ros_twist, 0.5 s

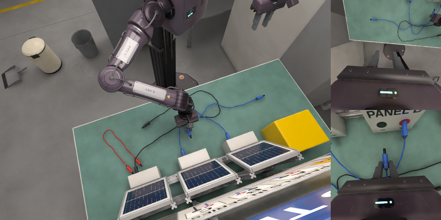R 427 -378 87, 32 -17 -93, -48 -88 -1, 18. L 423 48 482, 8 -5 -100, -48 -88 1, 36. Base. Camera 578 -641 1092, -29 25 -92, 74 67 -6

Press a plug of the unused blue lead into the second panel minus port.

right_twist: {linear: {x: 0.032, y: -0.015, z: -0.022}, angular: {x: 0.00, y: 0.00, z: 0.00}}
right_gripper: {position: 0.000}
left_twist: {linear: {x: -0.001, y: -0.001, z: 0.000}, angular: {x: 0.00, y: 0.00, z: 0.00}}
left_gripper: {position: 0.036}
cmd_vel: {linear: {x: 0.000, y: 0.000}, angular: {z: 0.000}}
